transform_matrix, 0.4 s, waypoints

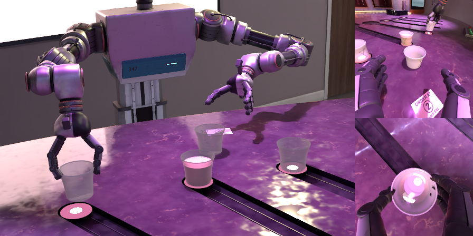R 830 -444 107, 38 -8 -92, -23 -97 -1, 81, tips 0 -50 144, 23 43 147, 0 48 147, -23 44 147. L 553 111 119, 61 -71 -34, -76 -65 0, 120, tips 0 70 145, 23 -68 146, 0 -68 147, -23 -68 147. Camera 2099 -623 673, -89 32 -33, 35 93 -5
right matrix: 0.897 -0.227 0.378 0.830 -0.213 -0.974 -0.081 -0.444 0.386 -0.008 -0.922 0.107; gripper: 0.081; thumb: 0.000 -0.050 0.144; index: 0.023 0.043 0.147; middle: 0.000 0.048 0.147; ring: -0.023 0.044 0.147
left matrix: 0.224 -0.758 0.613 0.553 -0.260 -0.653 -0.712 0.111 0.939 0.000 -0.343 0.119; gripper: 0.120; thumb: 0.000 0.070 0.145; index: 0.023 -0.068 0.146; middle: 0.000 -0.068 0.147; ring: -0.023 -0.068 0.147

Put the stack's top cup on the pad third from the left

right matrix: 0.892 -0.244 0.381 0.836 -0.225 -0.970 -0.096 -0.457 0.393 0.000 -0.919 0.071; gripper: 0.066; thumb: 0.000 -0.044 0.145; index: 0.023 0.039 0.147; middle: 0.000 0.046 0.147; ring: -0.023 0.039 0.147
left matrix: 0.224 -0.758 0.612 0.553 -0.260 -0.652 -0.712 0.111 0.939 0.000 -0.343 0.119; gripper: 0.121; thumb: 0.000 0.070 0.144; middle: 0.000 -0.068 0.146
